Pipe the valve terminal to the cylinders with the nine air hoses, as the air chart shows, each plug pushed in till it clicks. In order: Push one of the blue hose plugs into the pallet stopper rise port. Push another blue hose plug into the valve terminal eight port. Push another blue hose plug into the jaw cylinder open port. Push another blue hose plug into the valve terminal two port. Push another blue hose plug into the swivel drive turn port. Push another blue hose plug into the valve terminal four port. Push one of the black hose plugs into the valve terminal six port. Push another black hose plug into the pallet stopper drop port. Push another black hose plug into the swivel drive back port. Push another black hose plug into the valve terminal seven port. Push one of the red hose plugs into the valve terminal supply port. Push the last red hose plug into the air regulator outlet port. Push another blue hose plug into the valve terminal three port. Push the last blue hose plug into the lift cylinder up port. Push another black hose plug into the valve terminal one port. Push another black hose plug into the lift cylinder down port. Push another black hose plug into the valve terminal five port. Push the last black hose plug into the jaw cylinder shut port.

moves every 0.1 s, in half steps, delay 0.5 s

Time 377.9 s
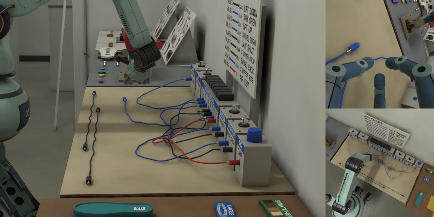C516 R474616761475554580573456552022t500481647i516509646m483510647e447508702

R497510505
hold
hold
hold
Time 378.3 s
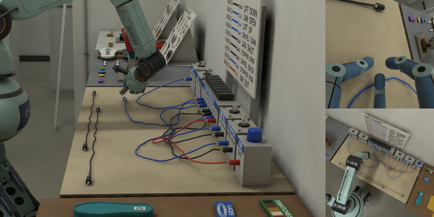C516 R468627765461555574563458565022t500481647i516509646m483510647e451517707

R498500499500514500500
R496500500500528500500
R494502498498534499500
R493502500498534499500
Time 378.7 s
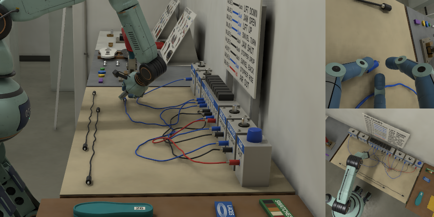C516 R467630766458555572561458567022t500481647i516509646m483510647e452520708

R492504497500530500500
R495504497500524500500
R497502498500514500500
hold
